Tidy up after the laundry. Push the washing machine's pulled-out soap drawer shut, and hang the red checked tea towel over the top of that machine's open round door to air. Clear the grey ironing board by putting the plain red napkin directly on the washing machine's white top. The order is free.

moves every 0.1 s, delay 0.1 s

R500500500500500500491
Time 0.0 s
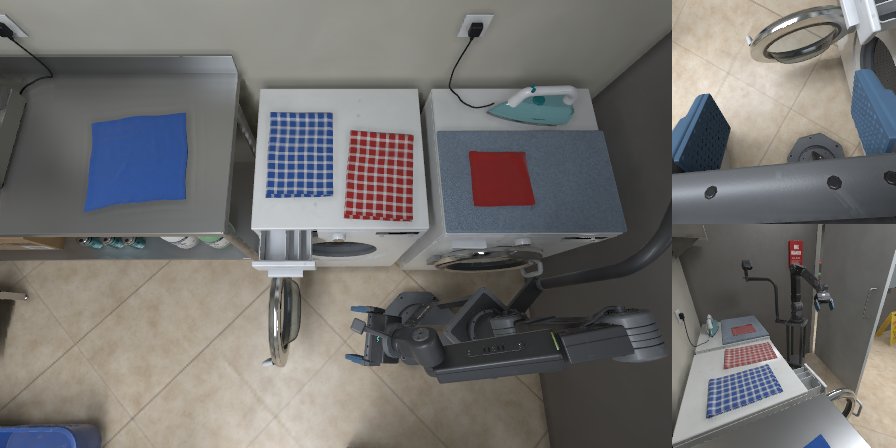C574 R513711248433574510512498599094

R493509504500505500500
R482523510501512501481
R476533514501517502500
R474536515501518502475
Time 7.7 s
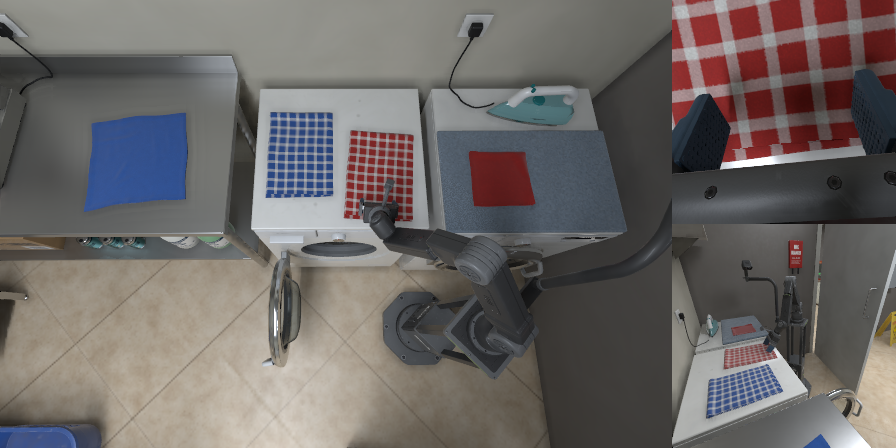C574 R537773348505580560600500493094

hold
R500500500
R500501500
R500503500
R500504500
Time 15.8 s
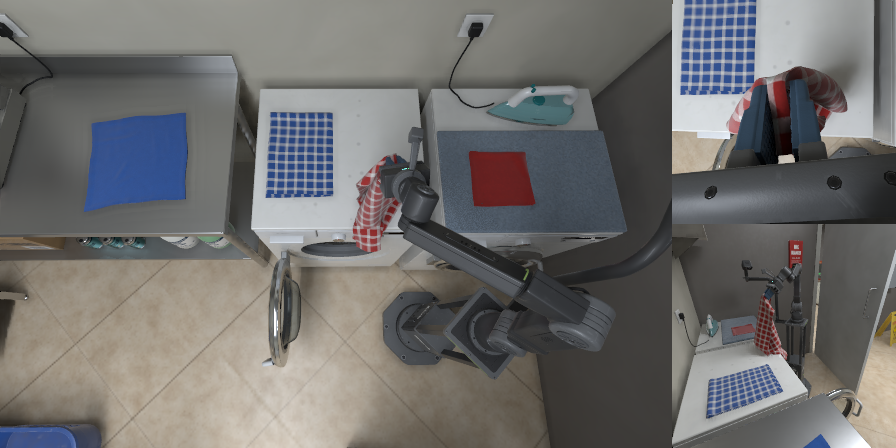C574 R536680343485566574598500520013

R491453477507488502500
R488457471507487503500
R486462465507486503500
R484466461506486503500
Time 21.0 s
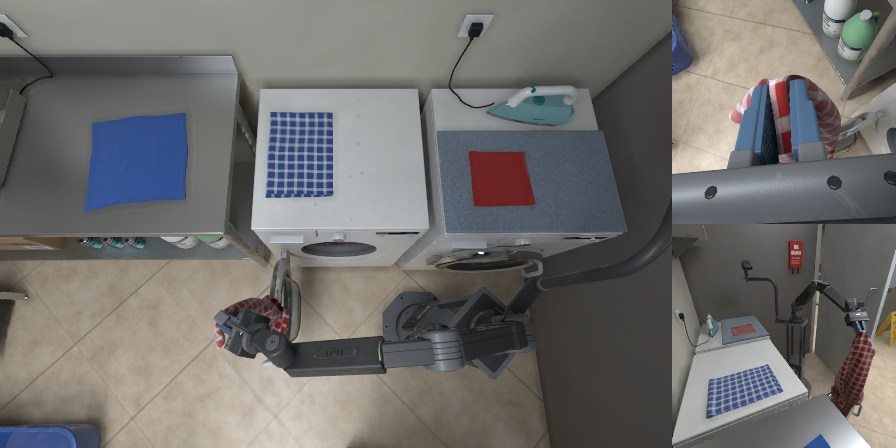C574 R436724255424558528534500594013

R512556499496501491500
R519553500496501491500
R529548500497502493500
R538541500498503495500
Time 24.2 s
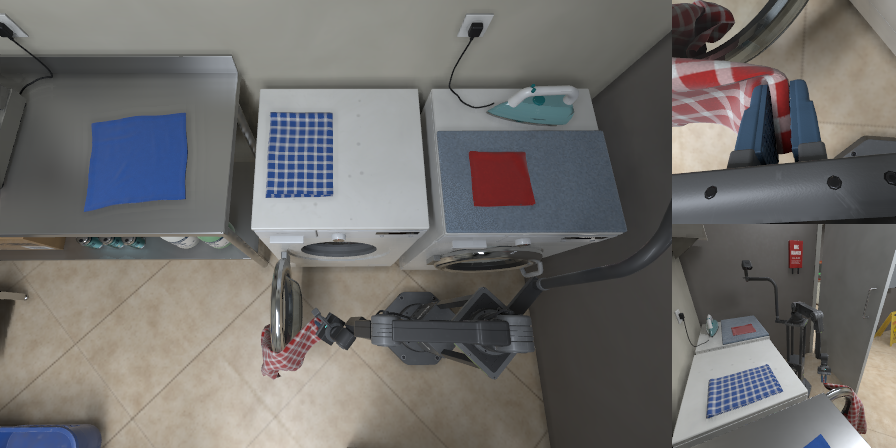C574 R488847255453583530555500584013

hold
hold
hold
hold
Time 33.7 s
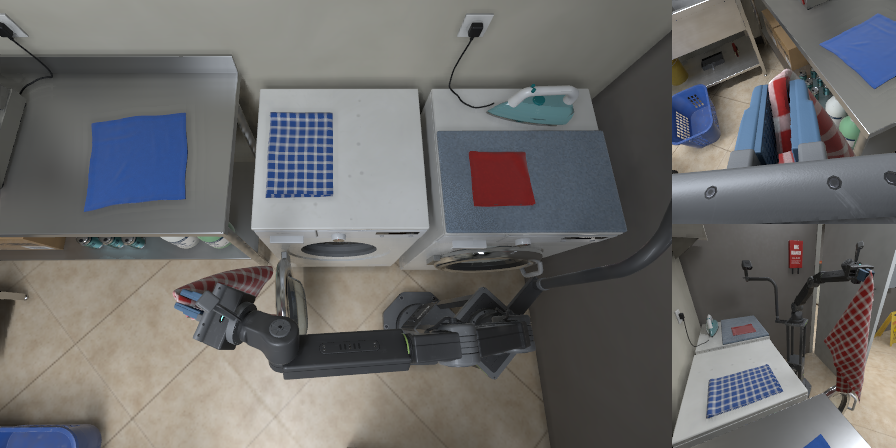C574 R436657264408521533533500594013

hold
hold
hold
hold
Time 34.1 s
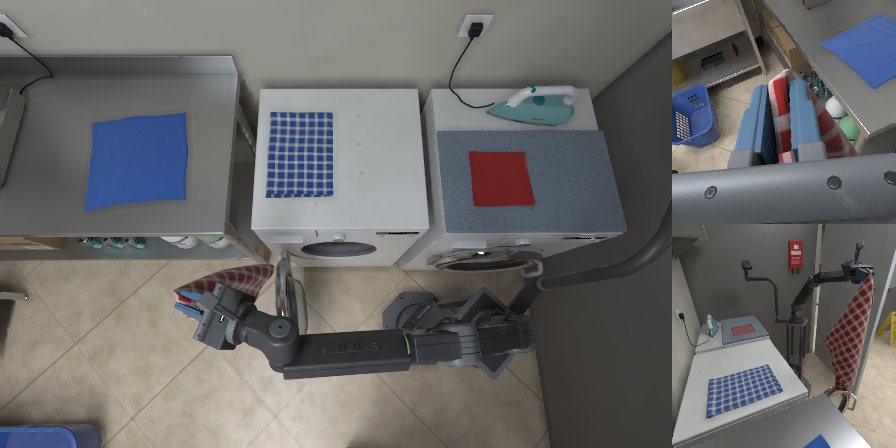C574 R436657264408521533533500594013

hold
hold
hold
hold
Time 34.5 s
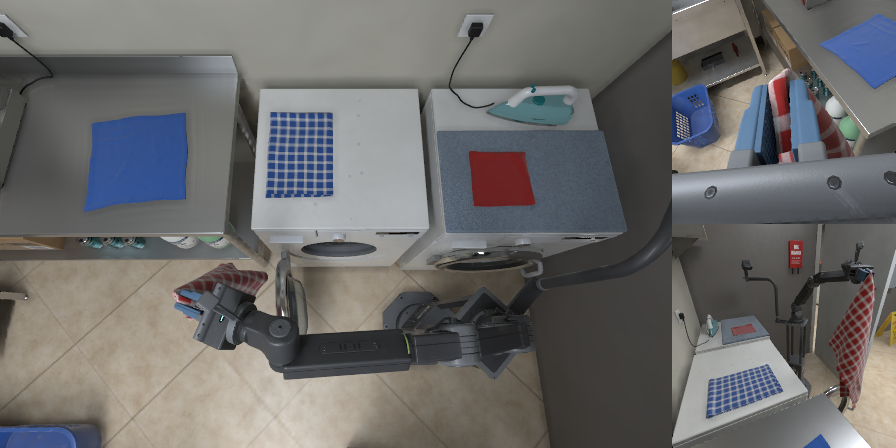C574 R436657264408521533533500594013

hold
hold
hold
hold
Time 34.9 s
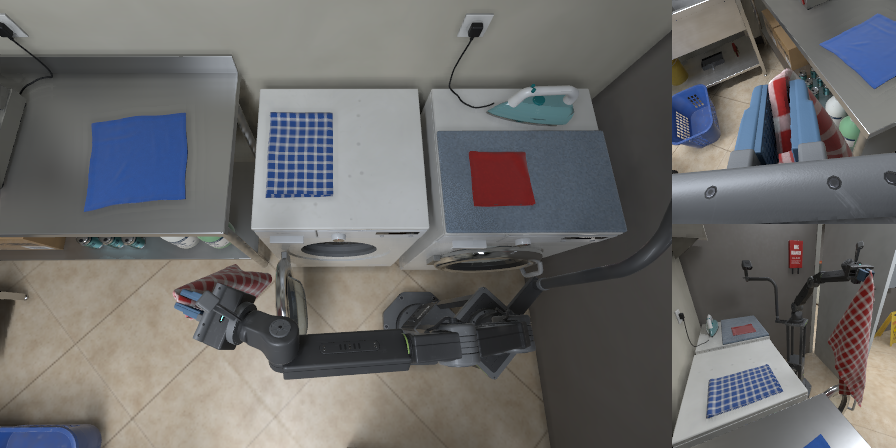C574 R436657264408521533533500594013

hold
hold
hold
hold
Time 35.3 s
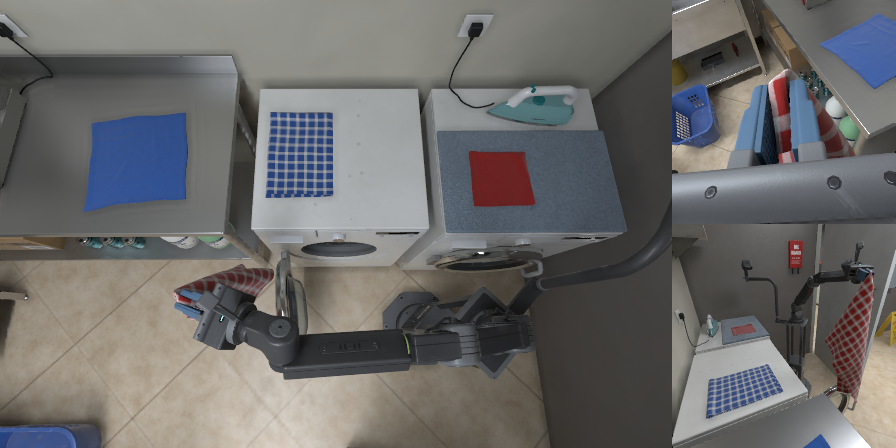C574 R436657264408521533533500594013

hold
hold
hold
hold
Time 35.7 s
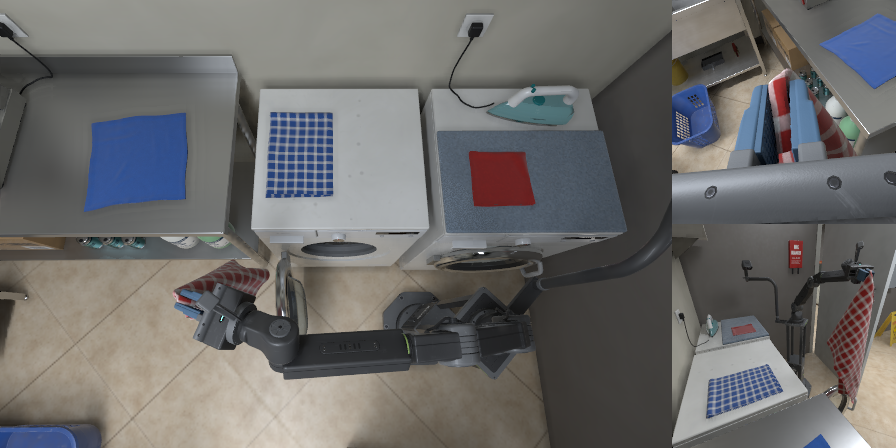C574 R436657264408521533533500594013

hold
hold
hold
hold
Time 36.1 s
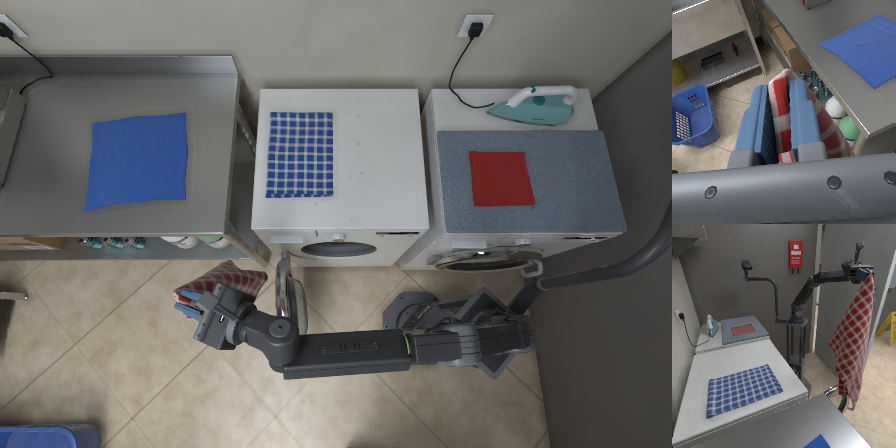C574 R436657264408521533533500594013

hold
hold
R500503500
R497520498499500497500
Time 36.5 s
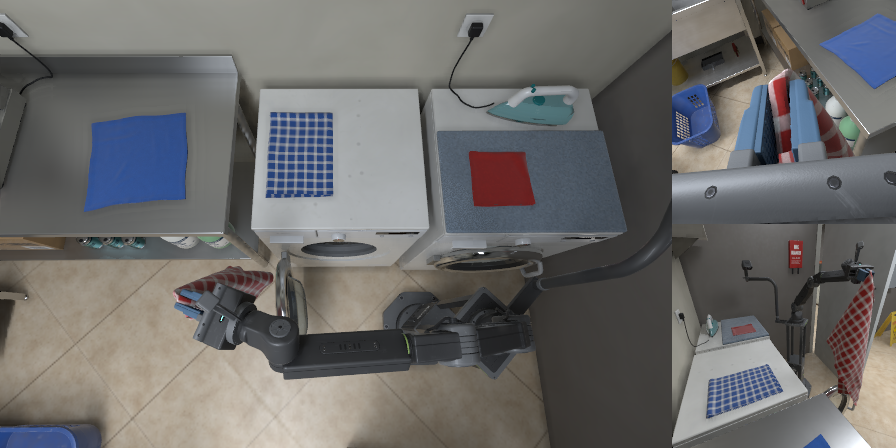C574 R436658264408521533533500594013

R493540497497500493500
R491551495497500491500
R492551495497500490500
R493551496496500490500
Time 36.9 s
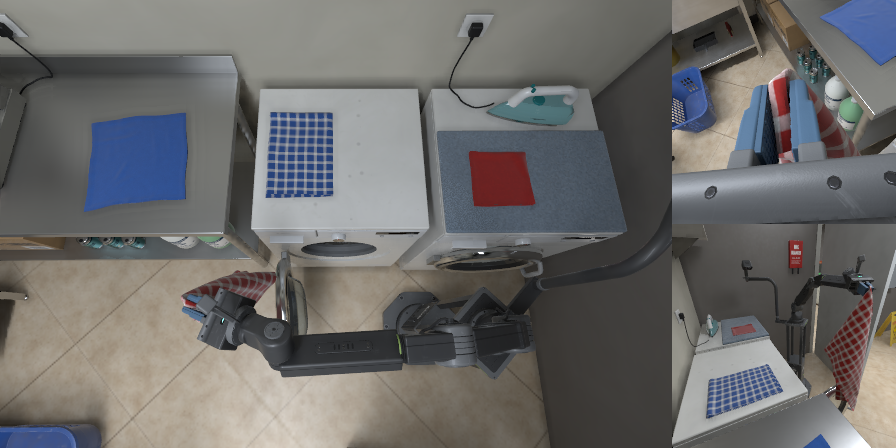C574 R433676262411533532533500594013

R494552496496500491500
R495552496497500491500
R496552497497500491500
R498552498497500491500
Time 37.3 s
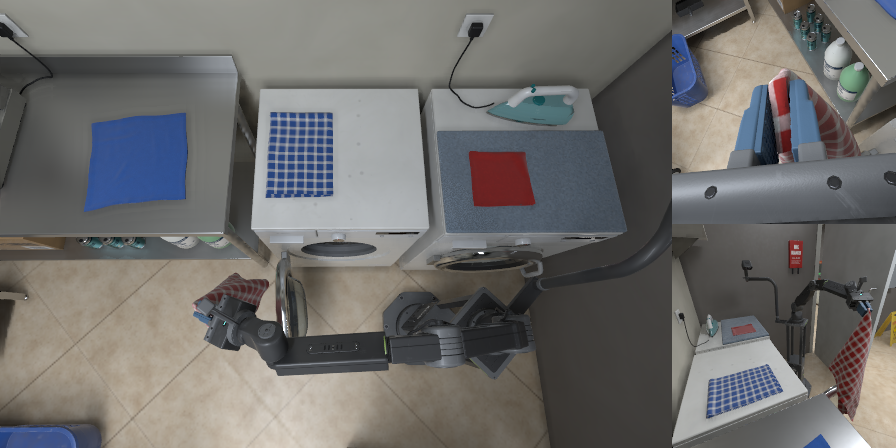C574 R431696261416545530533500594013

R500553499497500492500
R501553499497500493500
R502553500497500493500
R504553500497500493500
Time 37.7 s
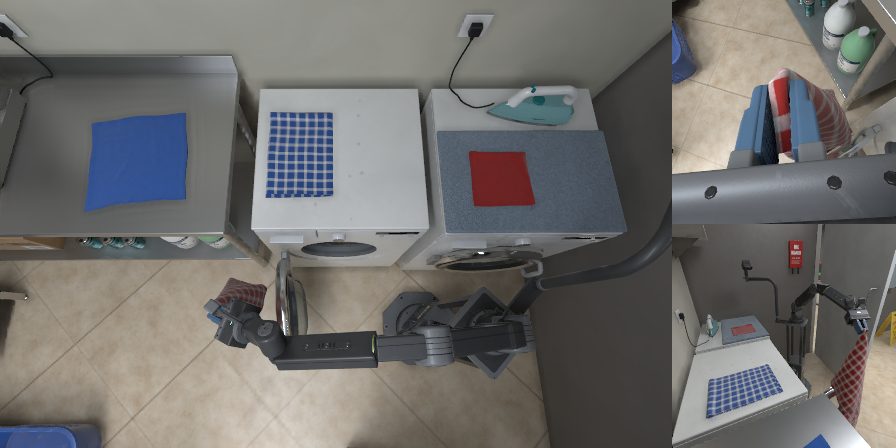C574 R431719260422556528533500594013

R505553500497500492500
R510552501497500492500
R516550502497500492500
R524544503498501493500
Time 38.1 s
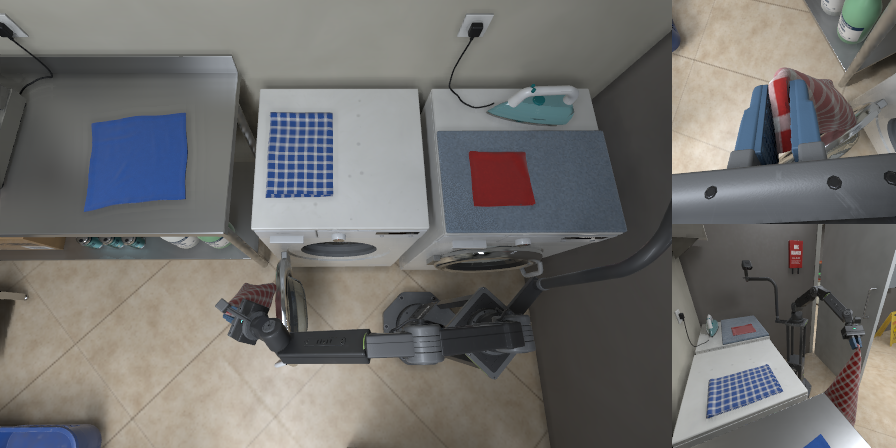C574 R435744260430567525533500594013

R531538504498502494500
R537530505498502496500
R541524505498502497500
R544519505498503497500
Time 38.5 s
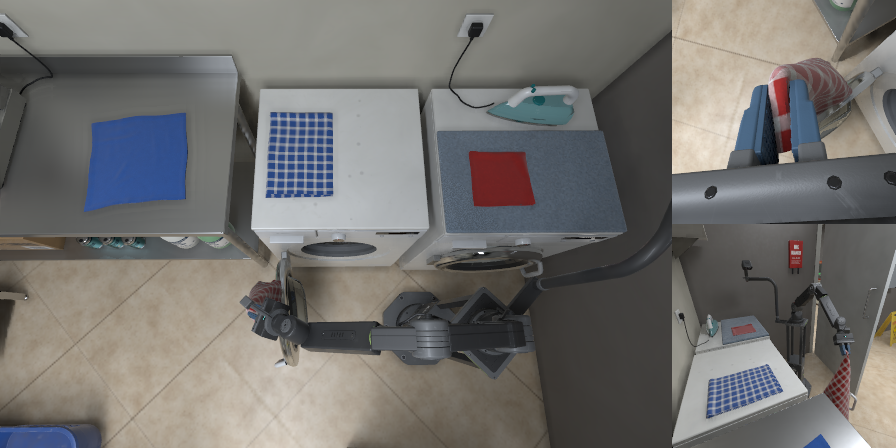C574 R450757263435572525536500593013

R546515505499503497500
R547514506499503497500
R546514506499502497500
R544517506499502497500
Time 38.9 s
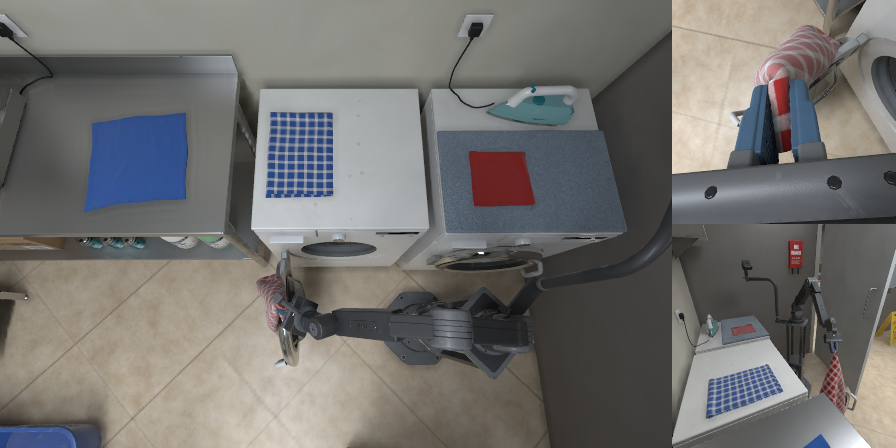C574 R470764265439575526539500592013

R543521506499503497500
R540526505498503497500
R537529505498503498500
R534534505499503498500
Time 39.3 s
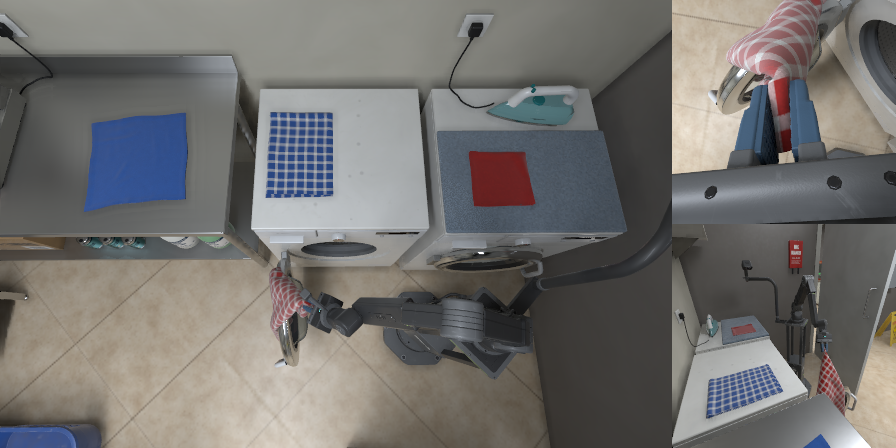C574 R487774267443578527543500590013

R531537504499503498500
R526540504499503498500
R522542503499503498500
R519543502499504498500
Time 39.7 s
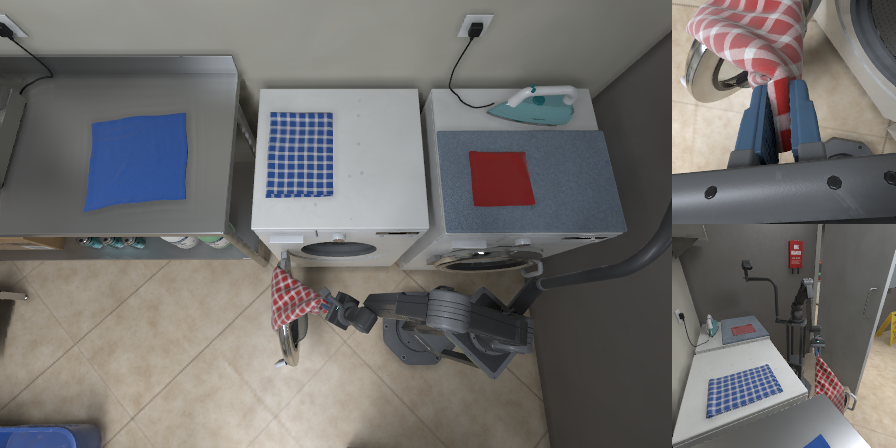C574 R498791269446580528547500588013

R518544502499504498500
R514546502499503498500
R510547501499503498500
R505545500499502498500
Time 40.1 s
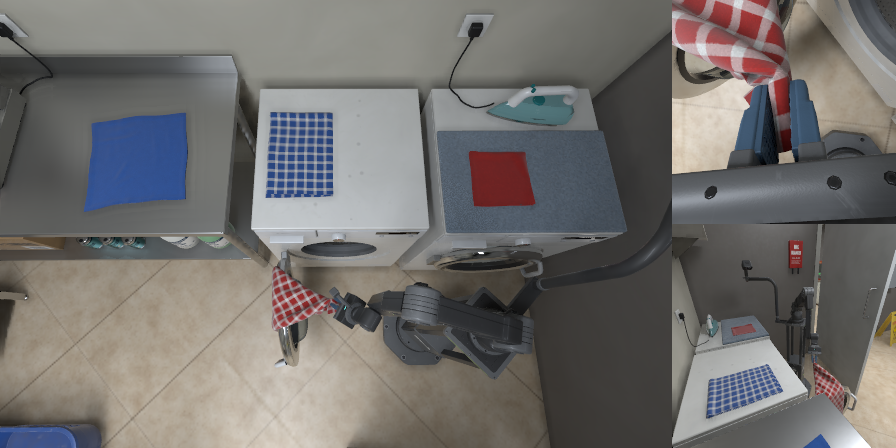C574 R504808270450581530551500586013

R501542500
R496540500
R491539499
R487538498500500499500
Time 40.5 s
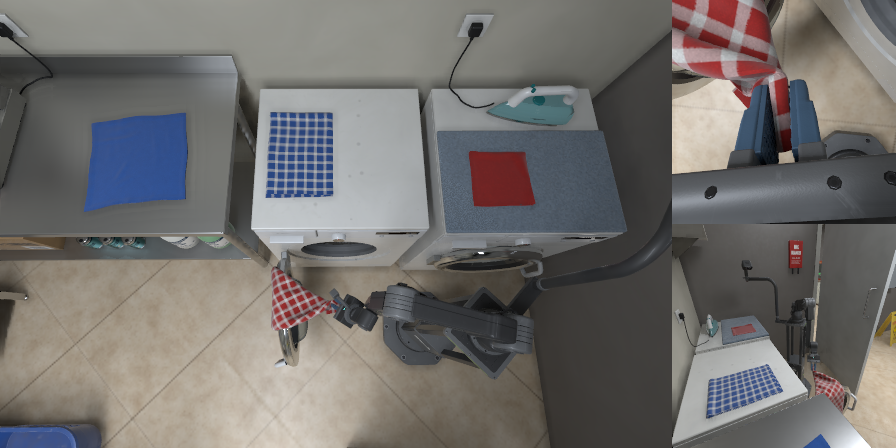C574 R503826270451582530552500585013

R485537497
R484537497499500499500
R485534498
R490521499
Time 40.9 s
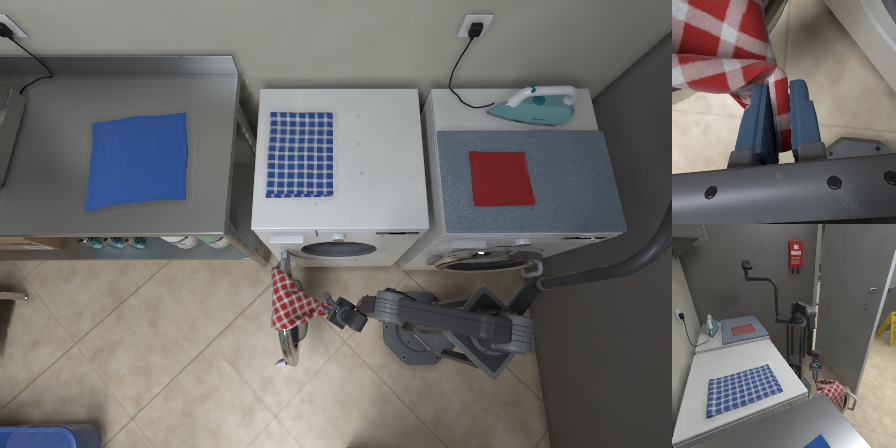C574 R496844269453583529552500585013

hold
hold
hold
hold
hold
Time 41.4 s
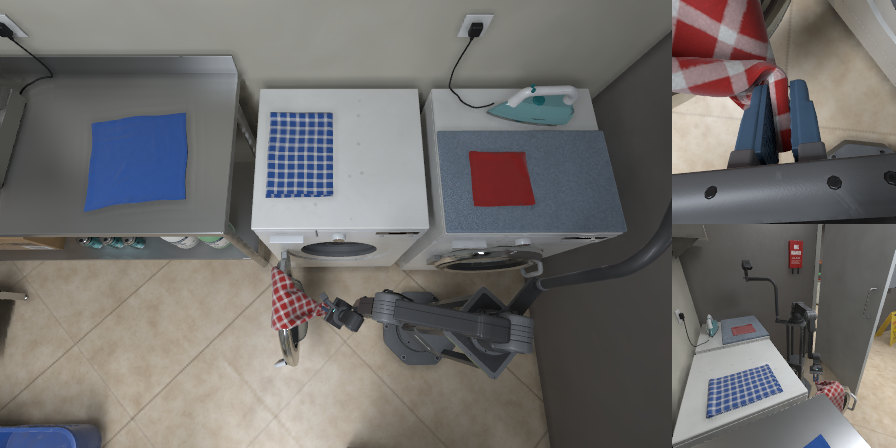C574 R495846269452583529552500585013

R503512497500500501500
R505524494501499501500
R507529492501499501500
R506527492501499501500
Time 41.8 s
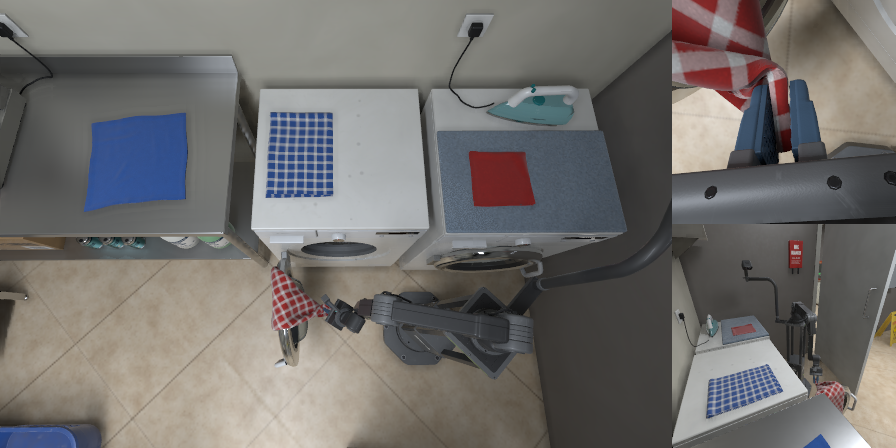C574 R497854267451582529551500586013

R507528492501499501500
R507528493500499501500
R507528493500499501500
R506528492501499501500
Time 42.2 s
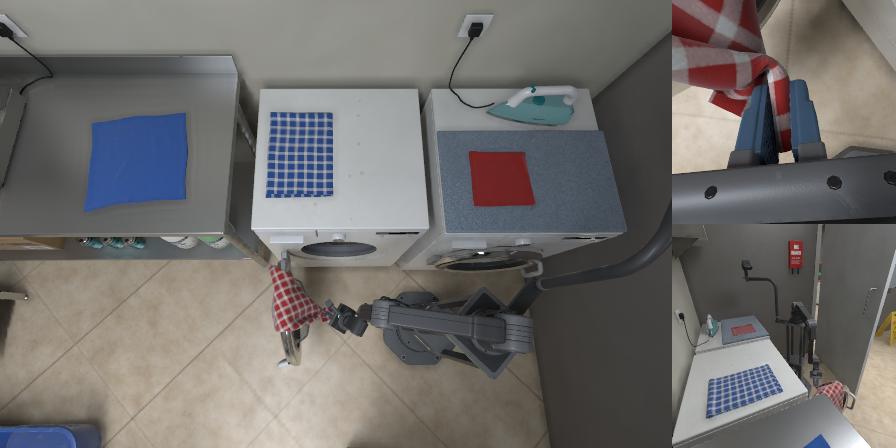C574 R499864264450581529550500586013

R506528492501499501500
R506525493500499501500
R504516496
hold
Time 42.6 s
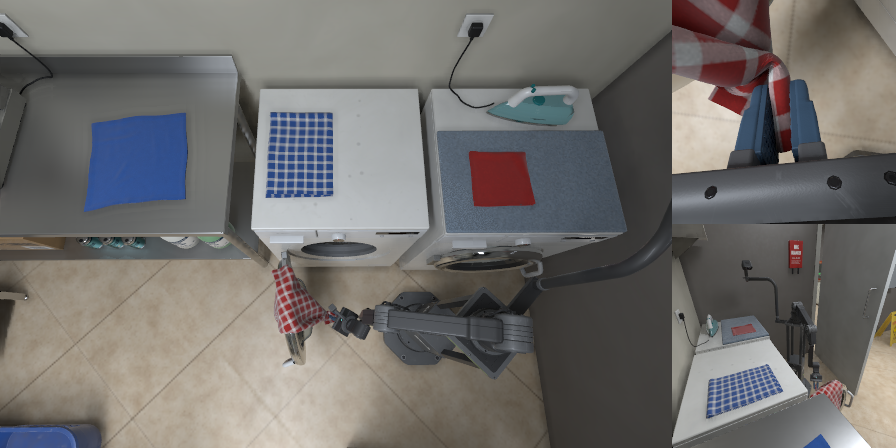C574 R502876261448580529549500587013

hold
hold
R501500500
hold
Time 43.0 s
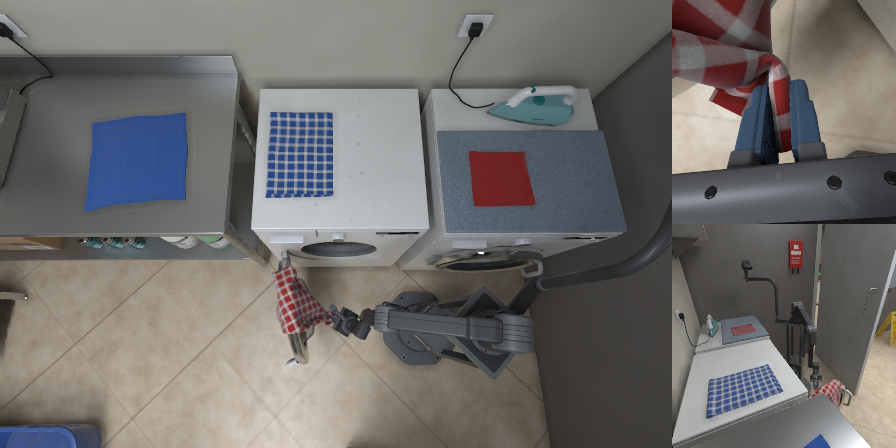C574 R502876261448580529549500587013

hold
hold
hold
hold
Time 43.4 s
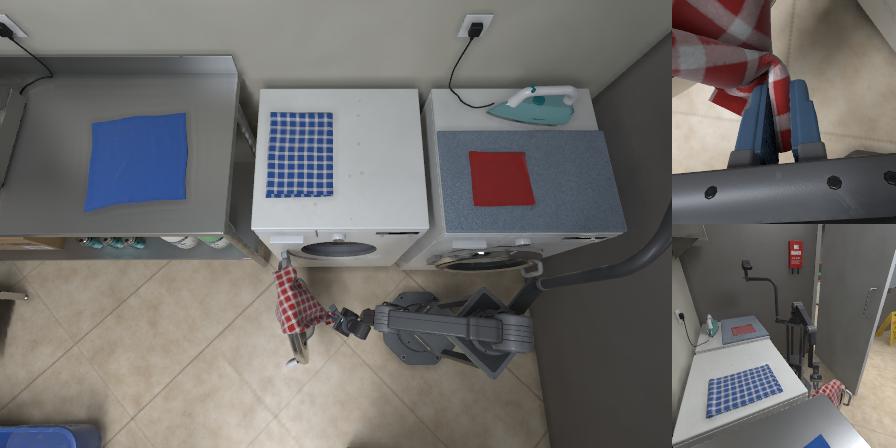C574 R502876261448580529549500587013

hold
hold
hold
R486496500502498503500
R473492500503496505500
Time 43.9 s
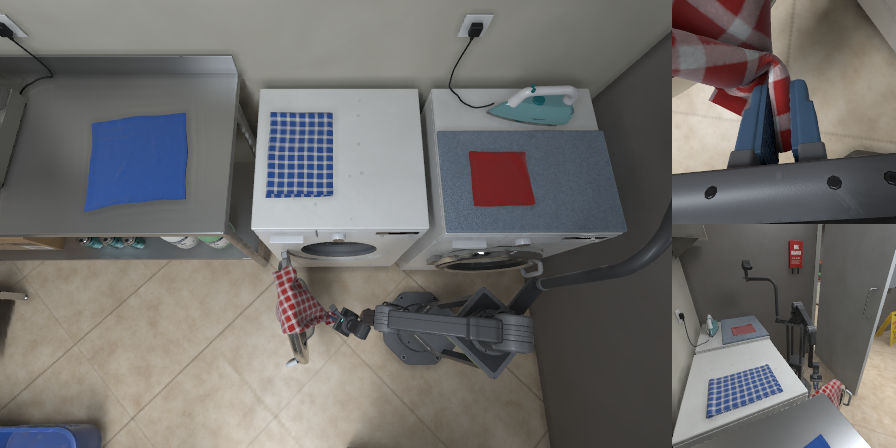C574 R502876261448580529549500587013

R467490501503495505500
R468490501503494505500
R469491500502495505500
R472493500502496505500
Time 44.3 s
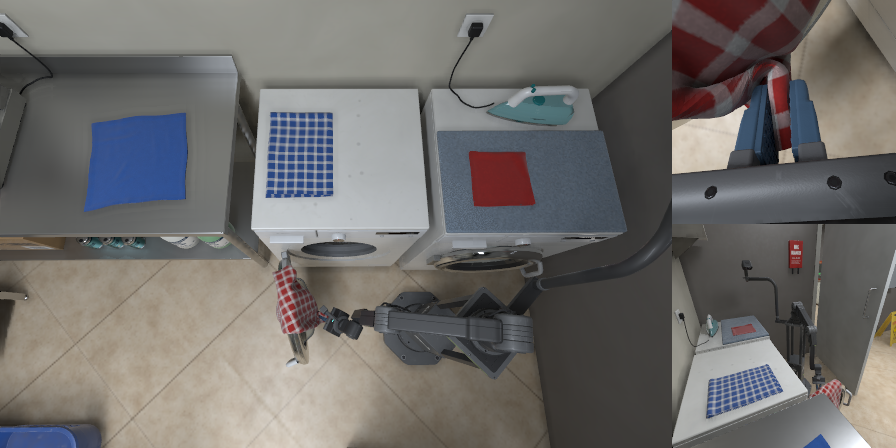C574 R488872261439574528542499591013

R475495500502497504500
R479497499501498503500
R481498499500498502500
R482498499501498502500
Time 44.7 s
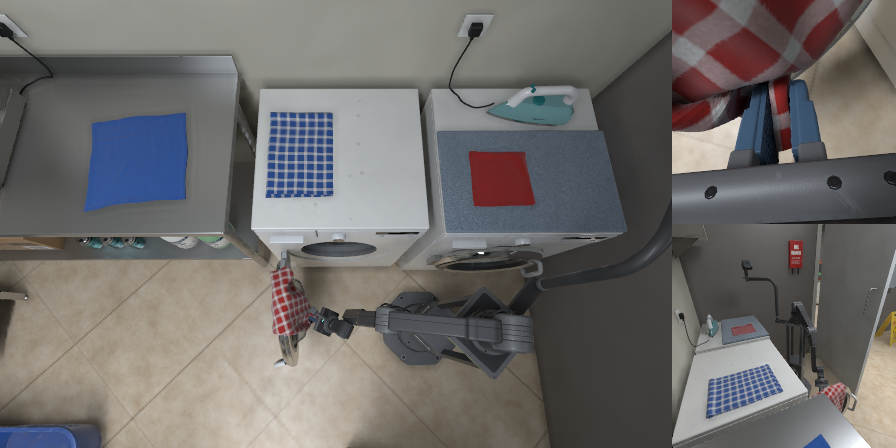C574 R478870261435571527538500592013

R482498499501499502500
R483498498501499502500
R489499499
hold
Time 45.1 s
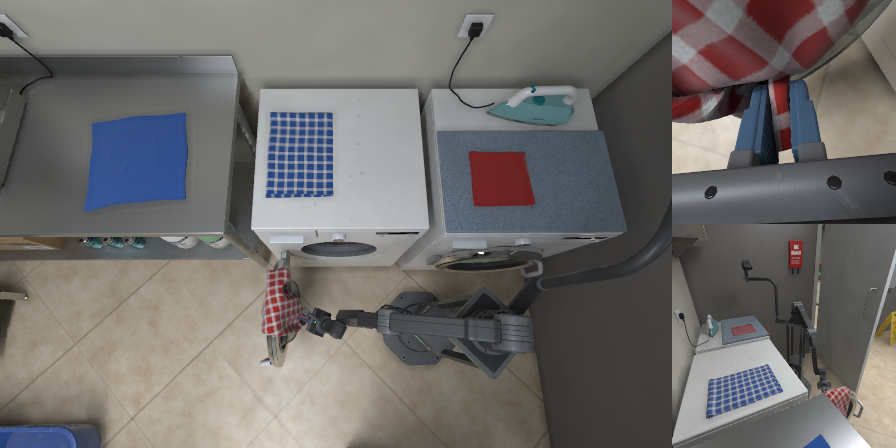C574 R470869260432568527537500593013

hold
hold
hold
hold
